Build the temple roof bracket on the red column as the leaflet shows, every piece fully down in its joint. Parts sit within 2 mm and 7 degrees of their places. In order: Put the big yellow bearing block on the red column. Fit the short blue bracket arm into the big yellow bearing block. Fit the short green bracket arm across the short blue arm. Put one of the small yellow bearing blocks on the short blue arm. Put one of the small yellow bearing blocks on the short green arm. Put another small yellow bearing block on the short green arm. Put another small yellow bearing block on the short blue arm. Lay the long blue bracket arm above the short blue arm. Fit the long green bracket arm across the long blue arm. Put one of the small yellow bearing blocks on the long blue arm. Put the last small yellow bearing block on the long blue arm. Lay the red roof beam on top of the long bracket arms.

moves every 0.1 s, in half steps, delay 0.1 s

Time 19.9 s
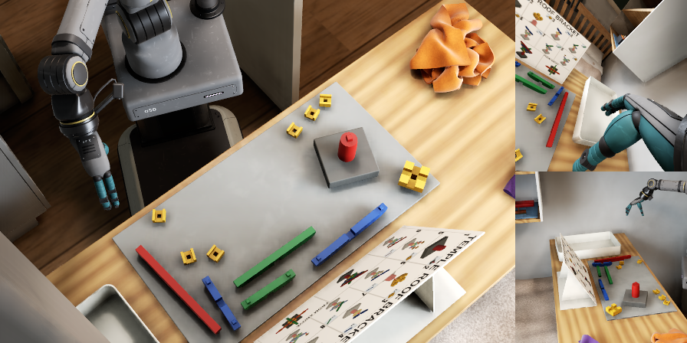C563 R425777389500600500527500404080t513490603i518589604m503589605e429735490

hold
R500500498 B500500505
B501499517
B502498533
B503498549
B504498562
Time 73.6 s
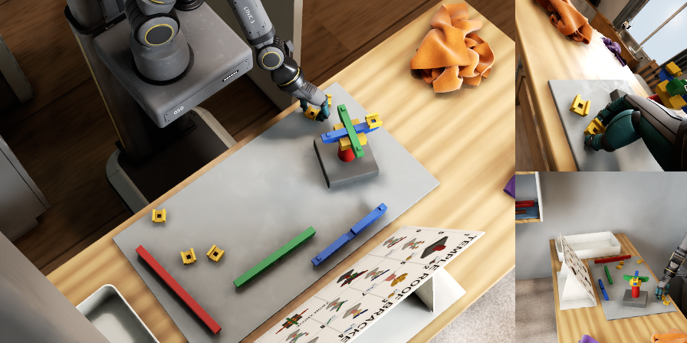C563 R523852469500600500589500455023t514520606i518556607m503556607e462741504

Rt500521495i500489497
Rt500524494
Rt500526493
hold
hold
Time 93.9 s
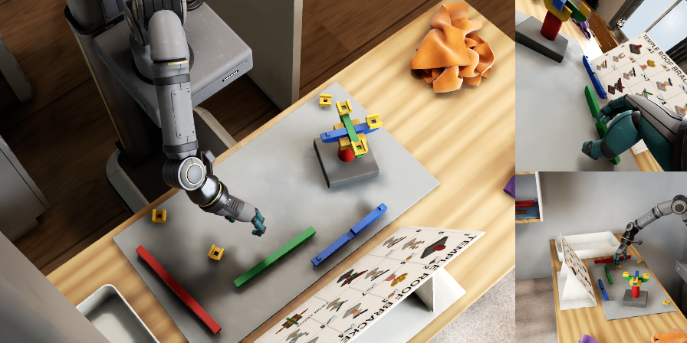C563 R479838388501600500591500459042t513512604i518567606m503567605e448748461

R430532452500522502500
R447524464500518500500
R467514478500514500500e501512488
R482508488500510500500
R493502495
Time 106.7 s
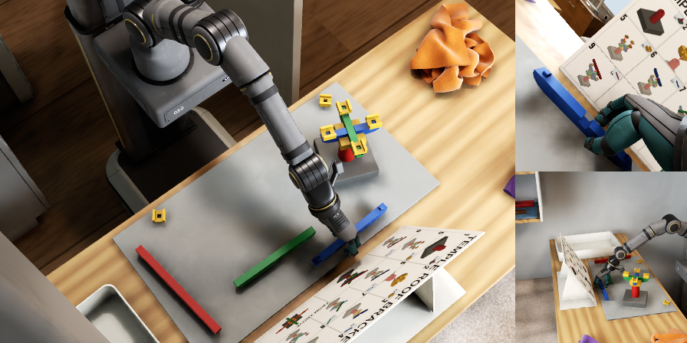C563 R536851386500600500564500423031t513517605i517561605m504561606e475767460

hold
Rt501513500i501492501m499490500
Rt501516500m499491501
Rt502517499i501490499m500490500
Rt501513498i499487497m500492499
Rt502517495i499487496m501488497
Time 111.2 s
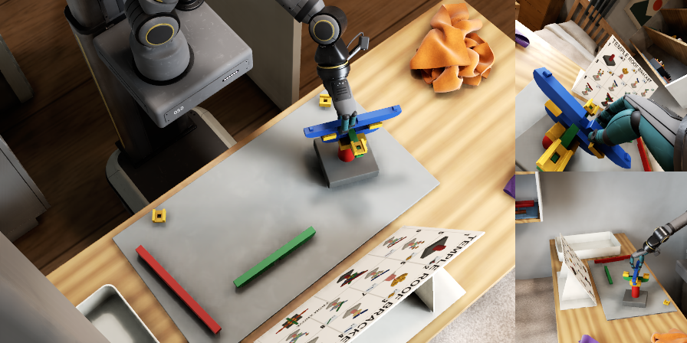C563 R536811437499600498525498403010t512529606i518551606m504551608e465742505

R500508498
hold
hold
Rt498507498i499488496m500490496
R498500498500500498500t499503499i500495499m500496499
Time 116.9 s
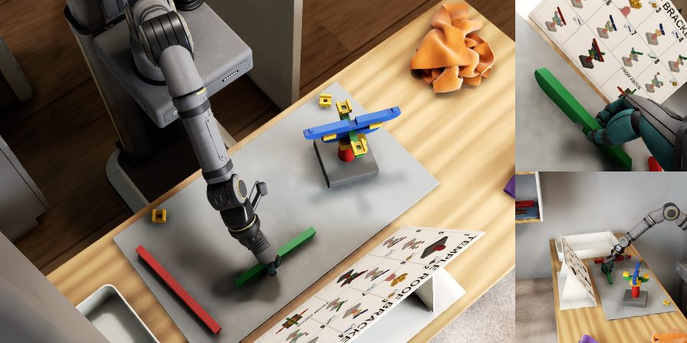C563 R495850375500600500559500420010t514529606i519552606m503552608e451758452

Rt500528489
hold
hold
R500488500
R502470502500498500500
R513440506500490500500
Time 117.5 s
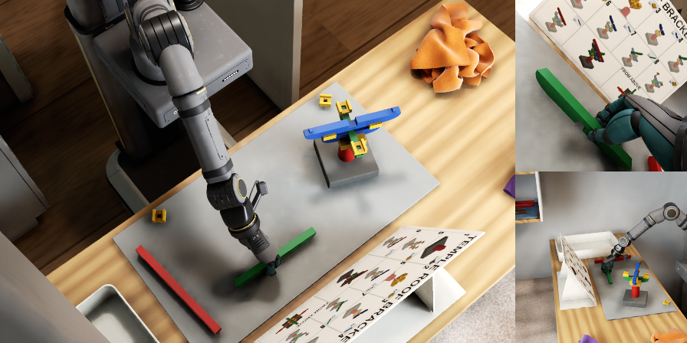C563 R495849375500600500560500420010t513530606i519553606m503552608e451757452

R526418517500482500500
R546400531500468500500
R564396543500458500500
R573398551502448500500
R578402557502446500500
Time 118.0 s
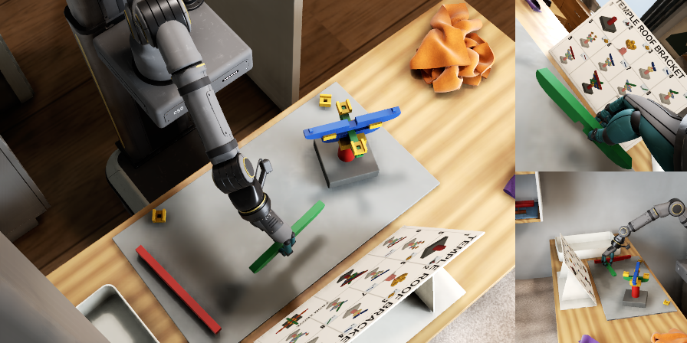C563 R506829382500600500577500436010t513530606i519553607m503553608e450750459

R576402561502446500500
R575400567502446500500
R572400576502448500500
R569404584502450500500
R567422599502450500500
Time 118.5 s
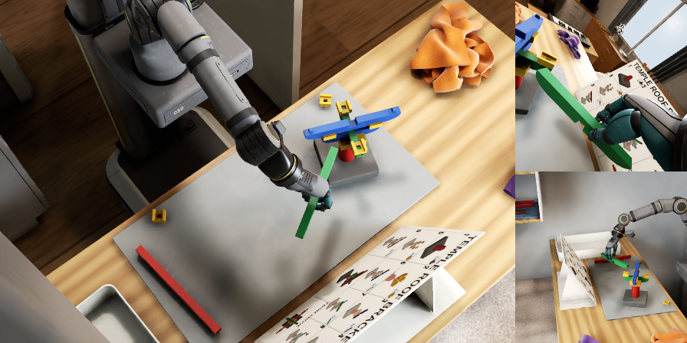C563 R522807397500600501596500472010t513530606i519553607m503553608e450747463

R566442611502450500500
R567470619502452500500
R565490619502454498500
R557506606502458500500e520496518
R549512589502462500500
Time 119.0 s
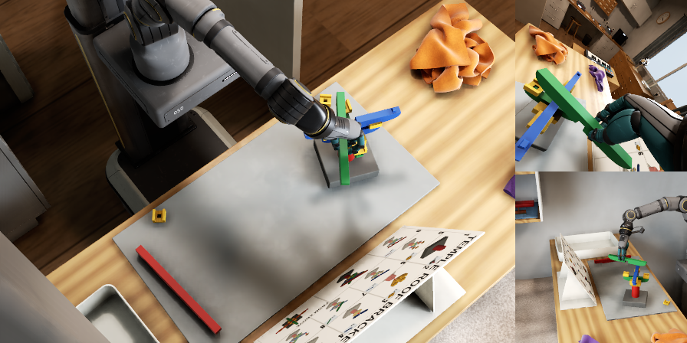C563 R536800422500600501600500507010t513530606i519553607m503553608e453745469

R539516568502468500500
R526516549502476500500
R516512530502482500500
R508510515500488500500
hold
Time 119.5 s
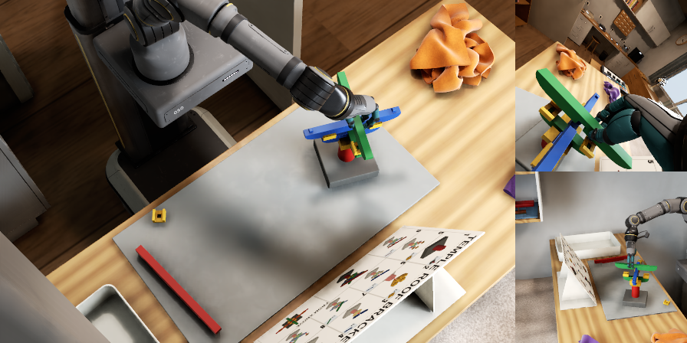C563 R542804433499600502597500525010t513530606i519553607m503553608e456746469

hold
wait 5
R496500500502500498500
R494502501501500496500
R494504501501500494500
R496506499
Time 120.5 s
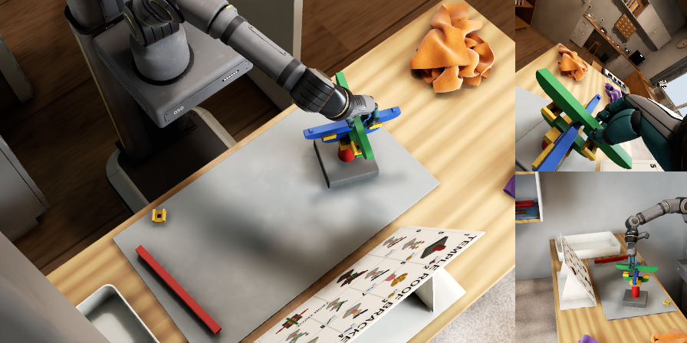C563 R542804433501600502596498526010t513530606i519553607m503553608e455745469

R498510498
R498512498
R500514498
R498514500
R498514500
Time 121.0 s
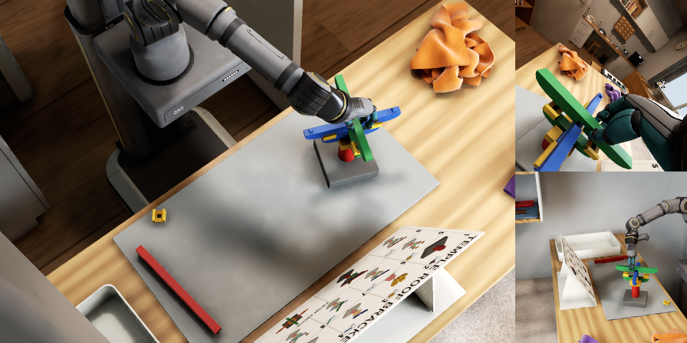C563 R542807433502600502596497526010t513530606i519553607m503553608e455746468

R498512500
R500512498
R500512498
R500514498
R500512500
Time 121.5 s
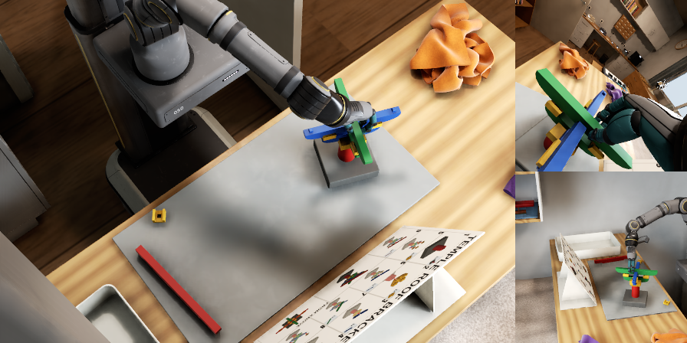C563 R542810433502600502596497526010t513530606i519553607m503553608e455746467

R500512500500498500500
R500508500
hold
hold
R498502498t498506498i499490497m501491497
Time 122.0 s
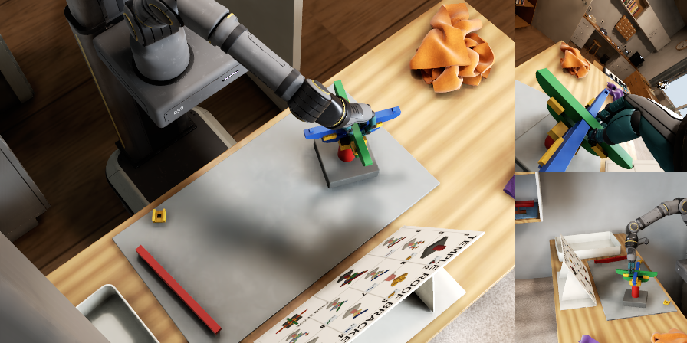C563 R542812433502600502596497527010t513530606i519553607m503553608e456747467

Rt499502499i500497499m500497499
Rt500500499i500501500m500501500
Rt500501500i500503500m500502500
R500498498t501500500i500503500m500503500
R500494498t500499500i500503500m500503500
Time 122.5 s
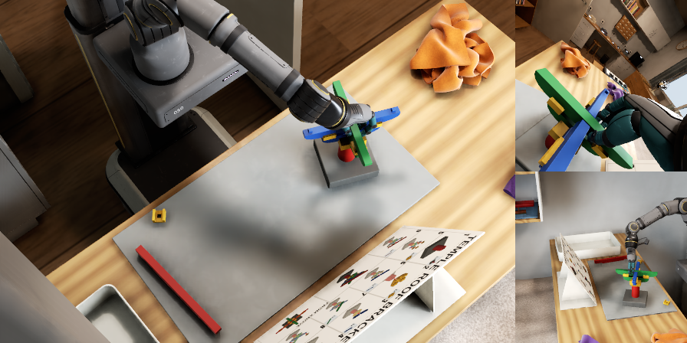C563 R542812433502600502596497527015t513527606i519555606m503555608e456747467

R500484500t500494499i500505500m500505499
R496476499t500491498i499508499m500507498
R483472494t500491499i499507499
R462476485500502500500i499503499m500503498
R428484471500504500500t500498500i500499500m500500499
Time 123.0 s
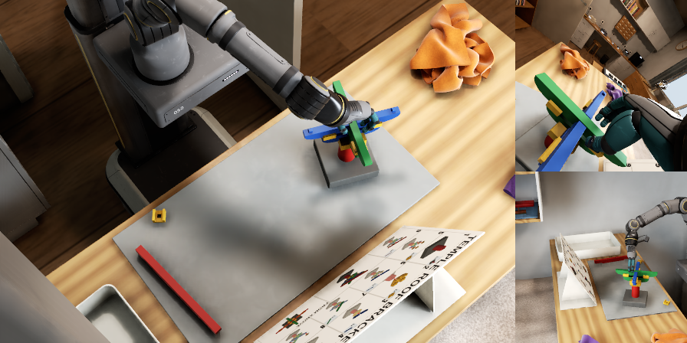C563 R540808432502600502596497527031t513518605i518563605m503562606e454745468

R394496459i500498500
R369510452500504500500
R359524449500506502500
R357538451500506502500
R357550453500506502500
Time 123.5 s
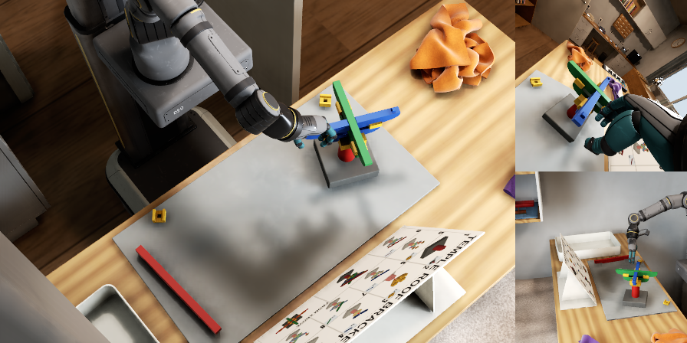C563 R513810422502600501597497523030t513518605i518561605m503561605e443740472

R360560459500506502500
R362566463500506502500
R365570464500506502500
R363572465498506502500
R363568466498508502500
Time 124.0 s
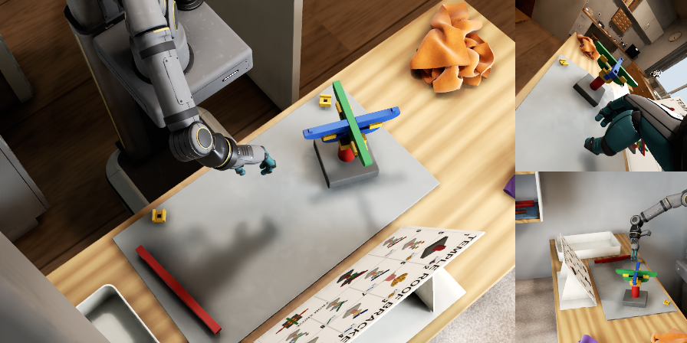C563 R482825414502600501598498518030t513518605i518561605m503561605e435740470

R361564469498508502500
R359560469500510502500
R359556469500510502500
R367548470500510502500
R380542472500510502500
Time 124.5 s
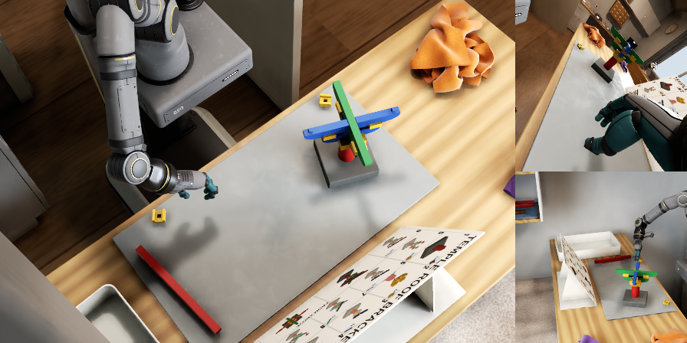C563 R452838407501600501599498511030t513518605i518561605m503561605e427745463

R403532478498508502500
R425526483498508502500
R450516488
R469510492500504502500
hold
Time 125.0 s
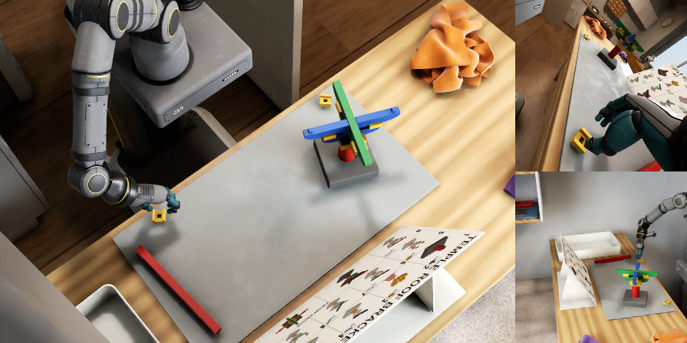C563 R436843404501600500600499506030t513518605i518561605m503561605e421749459

R496502499
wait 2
Rt500495500i500505500m500505500
R500502498t500494500
R500506498i500505500
R500510498m501502500
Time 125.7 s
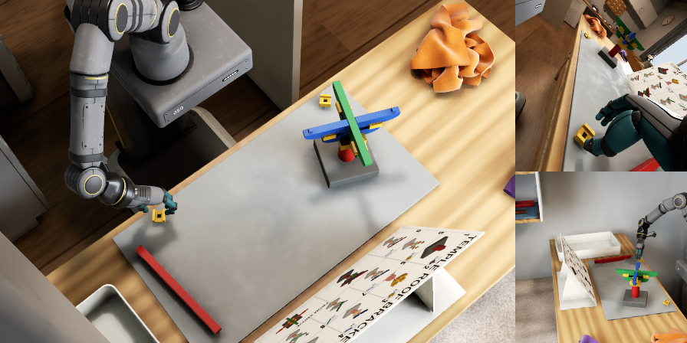C563 R435844403500600500600500506039t513514605i518565606m503565605e421749459

R502516500
R502524500
R502532500
R500532500
R500526500
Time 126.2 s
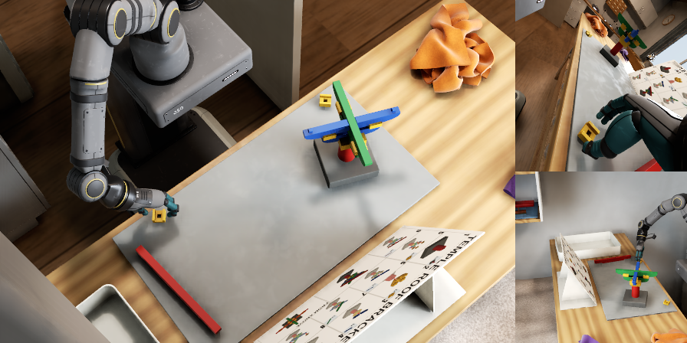C563 R435849403500600500600500506041t513512605i518567605m504566605e420751456

R500518500
hold
hold
hold
Rt501507500i500494500m500494500
Rt502515500i500491501m499489501
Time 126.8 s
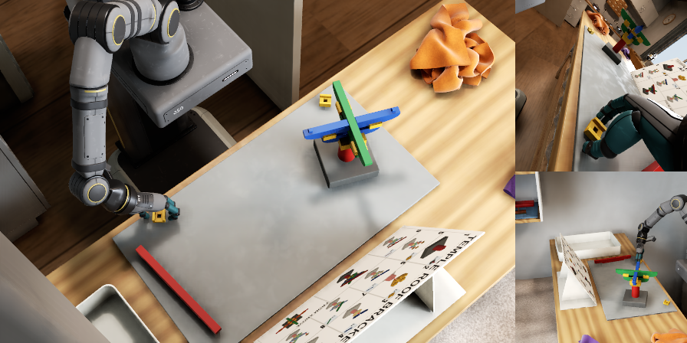C563 R435852403500600500600500506041t513512605i518567606m504566605e419752455

Ri500491501m500489500
Ri500490500m500492500
Rt501509499i499487498m500492498
Rt501514497i499487497m500490497
Rt501518495
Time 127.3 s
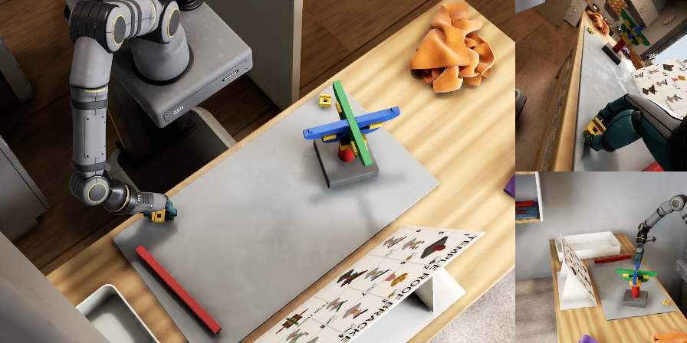C563 R435852403500600500600500506023t514520606i518557607m503556606e419752455

Rt500521495
Rt500524494
Rt500526493
hold
hold
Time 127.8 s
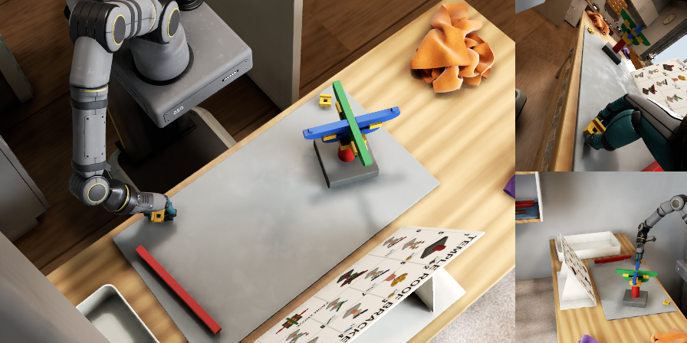C563 R435852403500600500600500506022t514522606i518557607m503556606e419752455

hold
R504488500
R508472501500502500500
R525452509500510500500
R546438516500522500500
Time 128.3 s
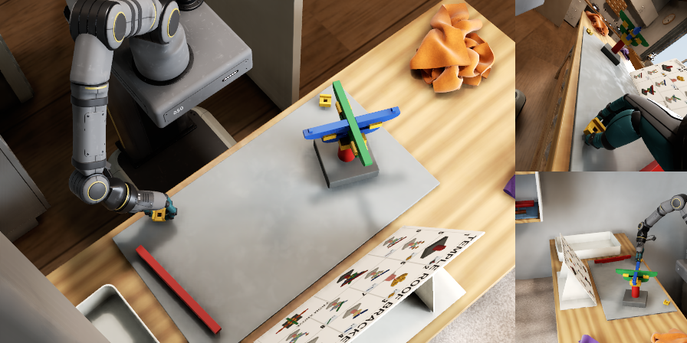C563 R436848404500600500600500504022t514523606i518558607m503557607e421750458

R578428529500534500500
R601426538500544500500
R618426544500552500500
R624430545500554500500
R624432543500556500500
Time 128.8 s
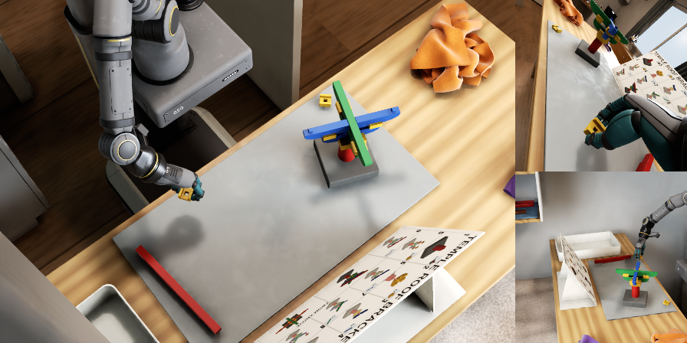C563 R458832412499600500596501471022t514523606i518558607m503557607e431737478

R624432541502556498500
R622428539502558498500
R622426539500558498500
R623426537500558498500
R625428537500556498500
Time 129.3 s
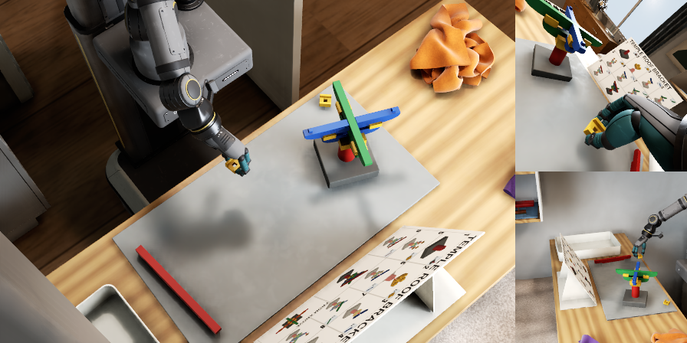C563 R484817421499600500575501434022t514523606i518558607m503557607e437734500

R628432539500554498500
R628440539500554498500e542508529
R619452538500550498500e548508514
R605466535500544498500
R584480530500536498500
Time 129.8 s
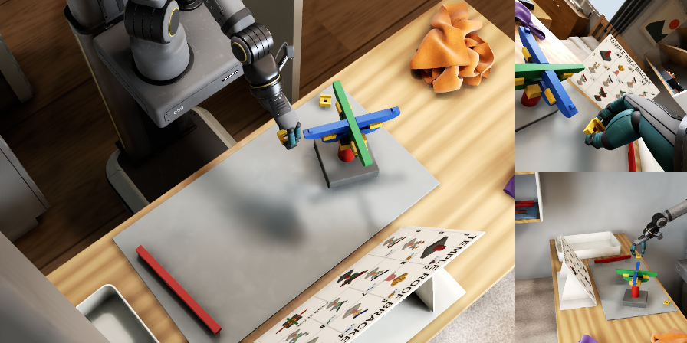C563 R511804429499600500545500411022t514523606i518558607m503557607e445735506

R561492523500530498500
R538502513500522498500
R521508505500514498500
R508506501
hold
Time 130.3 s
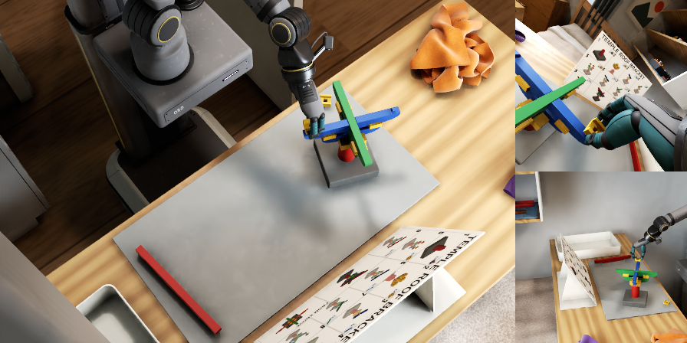C563 R520804432500600499530499404022t514523606i518558607m503557607e454738508

R500500500502500500500
hold
hold
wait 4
R498498496
hold
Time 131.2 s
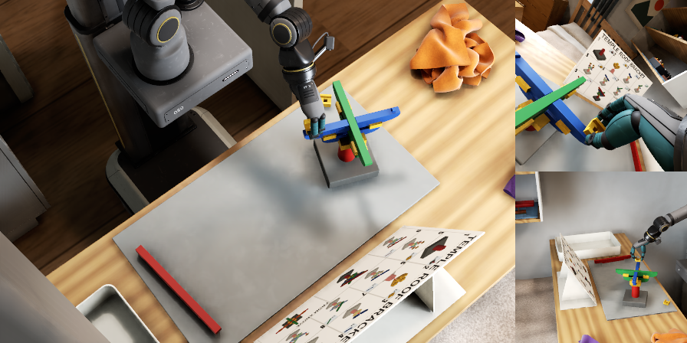C563 R520804432500600500530500404022t514523606i518558607m503557607e454737508

hold
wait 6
R500500498500498502500
R498502500499494506500
R498504500499492506500
R498504500
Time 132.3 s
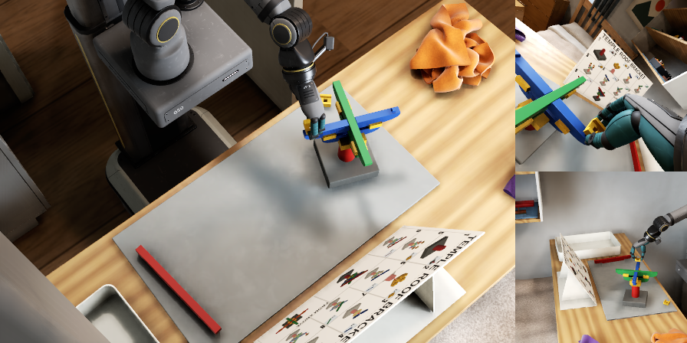C563 R519804432498600500532500405022t514523606i518558607m503557607e454737508

R498506498
R498510498
R498514498
R500512500
R500508500
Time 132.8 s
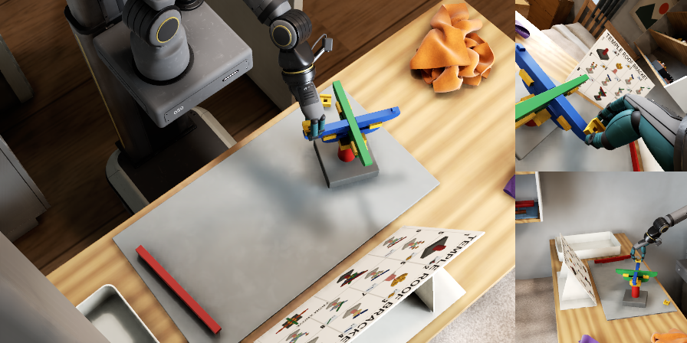C563 R519806432497600499533500406022t514523606i518558607m503557607e454738508

R500504498
hold
hold
R500500498
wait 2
Re495498493
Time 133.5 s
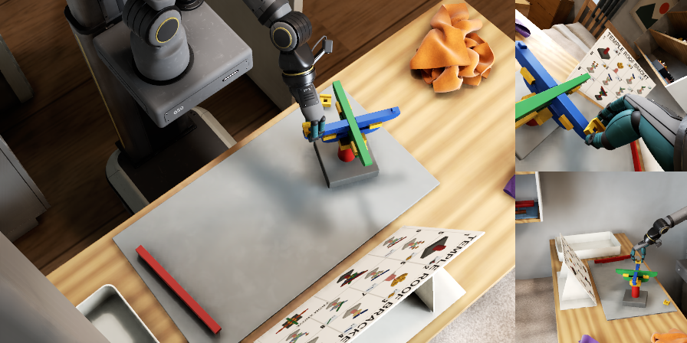C563 R519807432497600499533500406022t514523606i518558607m503557607e455738508

Re488496485
Rt498505498e483492478
Rt499502499i500494499m500496499
Rt500501500i500501500m500501500
Rt501503500i500504500
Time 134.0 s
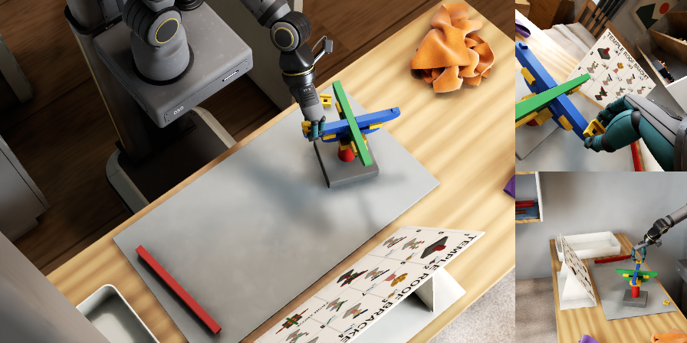C563 R519807432497600499533500406025t513519606i518556607m503556606e452737505

Rt501502500i500504500m500503500
Rt501500500i500503500m500503500
R500496498t500498500i500504500m500504500
R500490498t500492498i500506499m500507499
R500482498t499490498i500508499m500510499
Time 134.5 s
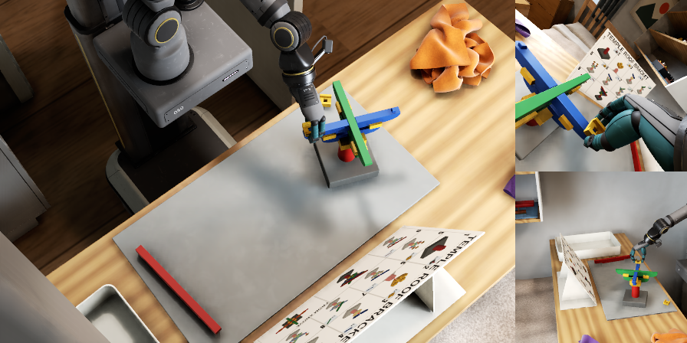C563 R519807432497600499533500406032t514518606i518563606m503562606e452737505

R499476508500502500500t499493499i500504499m500506499
R501474522500504500500m501501499e475494497
R503478554500508500500e471494512
R503488586500516500500t500501500e477500541
R500510617500524498500
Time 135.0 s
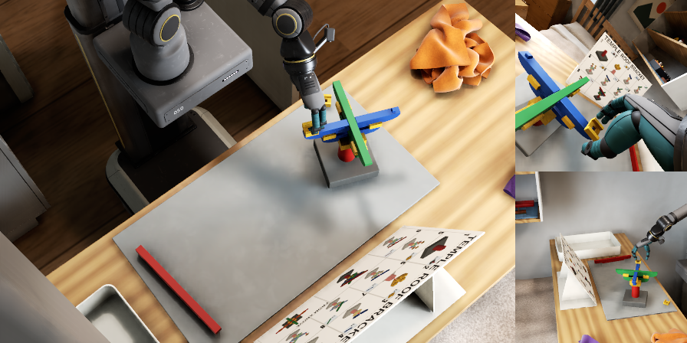C563 R520802440497600499529500404043t513511605i518567605m504567605e447736507

R498536631500530498500
R498566629500534498500
R503588621502534498500i500499500e522528566
R521600604502532498500e541528541
R541602588502526498500e564536528
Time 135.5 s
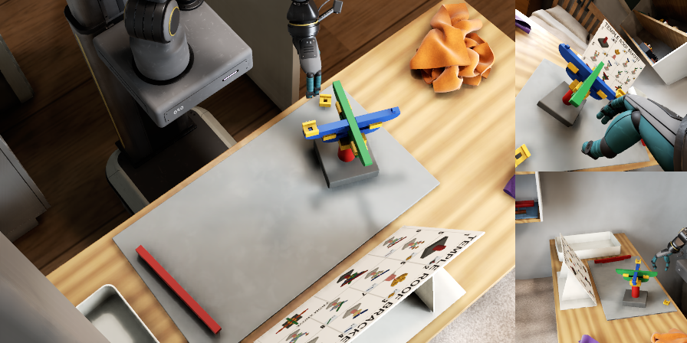C563 R521816468499600499505499400042t513512605i518567605m504567605e450741524

R554604564502520500500e583550534
R553608540502514500500e587562536
R539600519502508500500e574558529
R525586507502504498500e555548519
R512560501502502498500e533532510
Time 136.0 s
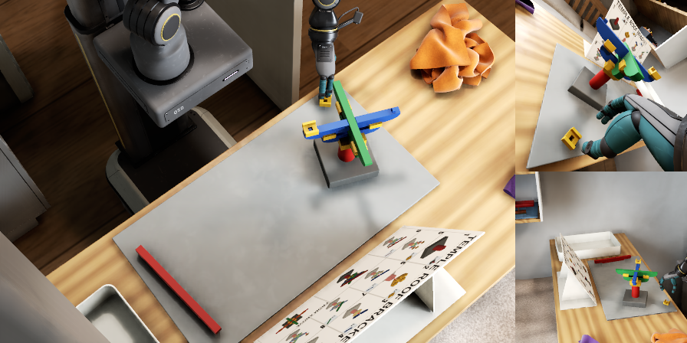C563 R531838477499600500494500400042t513512605i518566605m504567605e467753531

R504538498
R500520498
hold
hold
R500498498
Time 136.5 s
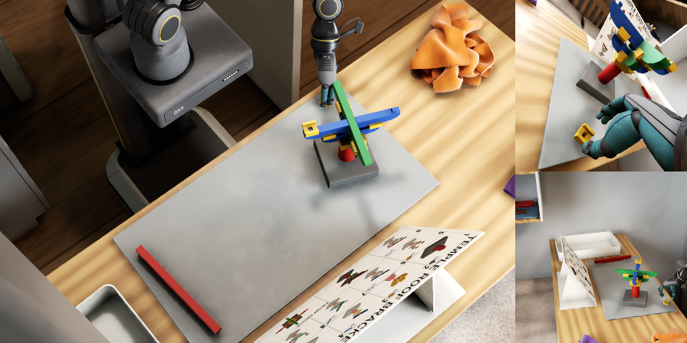C563 R531844477500600500494500400042t513512605i518566605m504567605e470756532

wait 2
R500506498
R500516498
R500528498
R500536496
R498536496
R498530498
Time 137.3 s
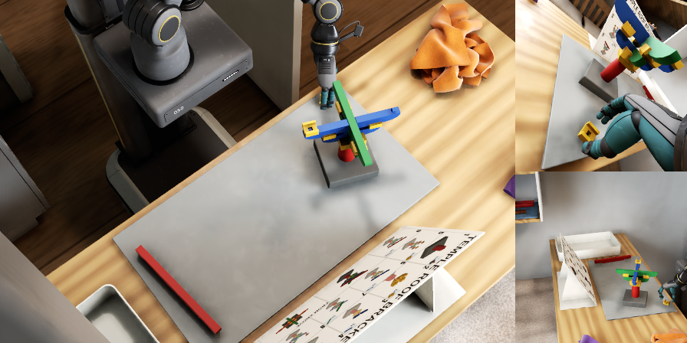C563 R531849477500600500494500400042t513512605i518566605m504567605e472759533

R498518498
hold
R500502498
hold
hold
Rt500503500i500499500m500499500
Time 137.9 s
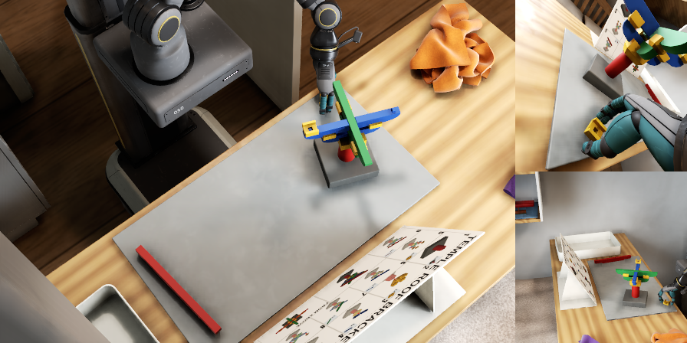C563 R531852477500600500494500400042t513512605i518566605m504567605e473760534

Rt502515500i500490501m499490501
hold
Ri500490500m500489500
Rt500507499i500489498m500493499
Rt500512497i500486497m501489497
Rt500516496m501487496
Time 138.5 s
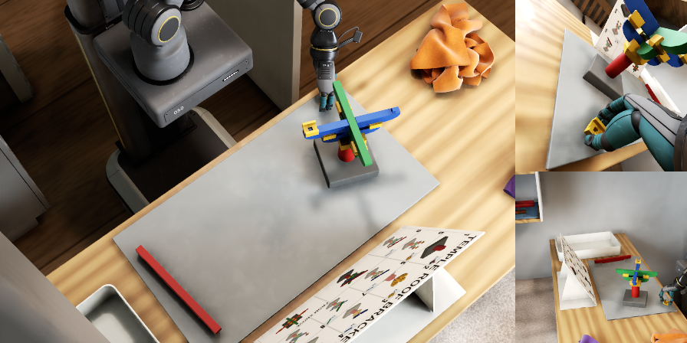C563 R531852477500600500494500400024t514521606i518557606m503557606e473760534

Rt500519496m501487496
Rt500523494m500486495
Rt500527493m500486494
Rt499527493m500486493
hold
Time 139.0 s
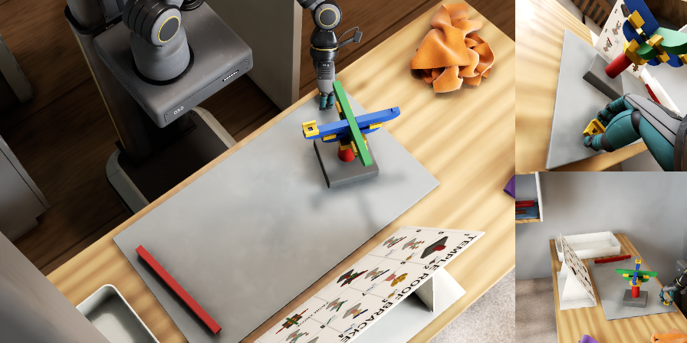C563 R531852477500600500494500400022t514520606i518555606m503554606e473760533

hold
R500486498
R506468497
R526440495500498500500
R551418492500492500500e499478474
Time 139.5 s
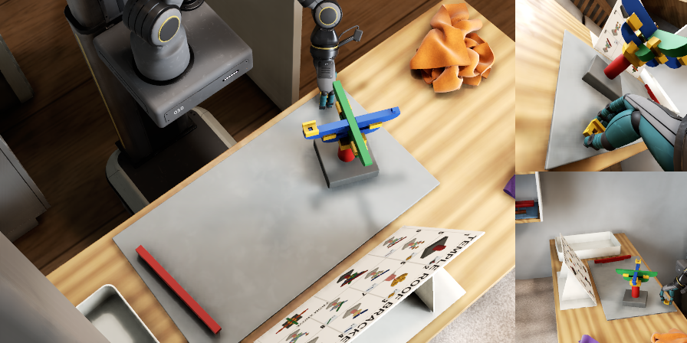C563 R532849477500600500494500400022t514520607i518555606m503554606e472758533

R576400483500486500500e509480463
R589390469500480500500e516482454
R583380452500474500500e514480448
R567374435500470500500e507474441
R549374419500468498500e502472437
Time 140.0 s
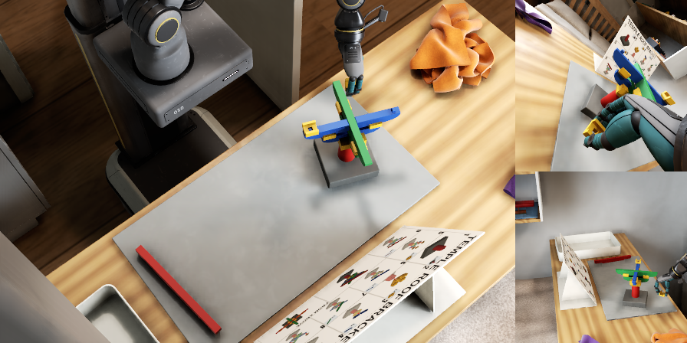C563 R548826472499600500507500400022t514520607i518555606m503554606e474754523

R541382406500470498500e504476433
R540404400500476498500e521496439
R544430402500482500500e537516443
R544460414500488500500e546530450
R540482431500492500500e543536456
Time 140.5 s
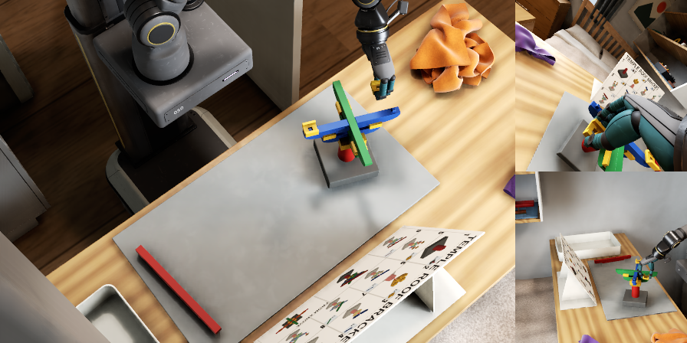C563 R558804452499600500526500403022t514520607i518555606m503554606e480754509

R528498452e531532472
R517506472500496498500e520522485
R508506485
hold
hold
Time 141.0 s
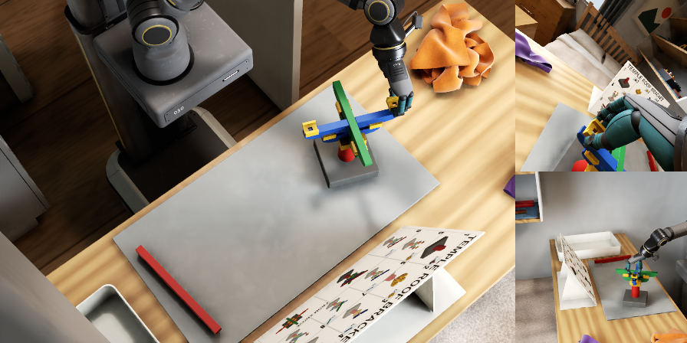C563 R564804444500600500529500404022t514520607i518555606m503554606e484758505

hold
hold
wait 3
R498500498504498500500
R498500498506498501500
R498500496508496501500
